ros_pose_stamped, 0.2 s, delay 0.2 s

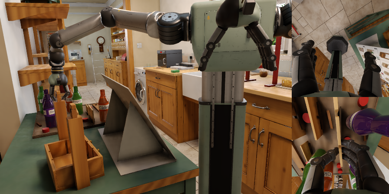R 80 -825 968, 5 -4 -100, 66 -75 6, 0, tips 0 -10 144, 23 7 146, 0 7 146, -23 7 146. L 484 -42 1175, 0 0 -100, 0 -100 0, 126, tips 0 76 145, 23 -74 147, 0 -74 147, -23 -74 147. Base. Camera 1036 -131 1227, -95 -23 -23, -22 97 -5
right_pose: {position: {x: 0.0800, y: -0.8252, z: 0.9684}, orientation: {x: 0.936, y: 0.352, z: 0.014, w: 0.027}}
right_gripper: {position: 0.0000}
right_thumb: {thumb_x: 0.0000, thumb_y: -0.0102, thumb_z: 0.1435}
right_index: {index_x: 0.0230, index_y: 0.0073, index_z: 0.1460}
right_middle: {middle_x: 0.0000, middle_y: 0.0072, middle_z: 0.1459}
right_ring: {ring_x: -0.0230, ring_y: 0.0070, ring_z: 0.1460}
left_pose: {position: {x: 0.4838, y: -0.0422, z: 1.1753}, orientation: {x: -1.000, y: 0.000, z: 0.001, w: 0.001}}
left_gripper: {position: 0.1261}
left_thumb: {thumb_x: 0.0000, thumb_y: 0.0758, thumb_z: 0.1449}
left_index: {index_x: 0.0230, index_y: -0.0741, index_z: 0.1465}
left_middle: {middle_x: 0.0000, middle_y: -0.0741, middle_z: 0.1465}
left_ring: {ring_x: -0.0230, ring_y: -0.0741, ring_z: 0.1465}
base: {forward: 0.0000, left: 0.0000, turn_left: 0.000}

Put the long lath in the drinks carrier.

right_pose: {position: {x: 0.0861, y: -0.8164, z: 1.0299}, orientation: {x: 0.832, y: 0.554, z: 0.023, w: 0.026}}
right_thumb: {thumb_x: 0.0000, thumb_y: 0.0165, thumb_z: 0.1271}
right_index: {index_x: 0.0230, index_y: -0.0083, index_z: 0.1384}
right_middle: {middle_x: 0.0000, middle_y: -0.0079, middle_z: 0.1388}
right_ring: {ring_x: -0.0230, ring_y: -0.0080, ring_z: 0.1380}
left_pose: {position: {x: 0.4836, y: -0.0413, z: 1.1755}, orientation: {x: -1.000, y: 0.000, z: 0.000, w: 0.000}}
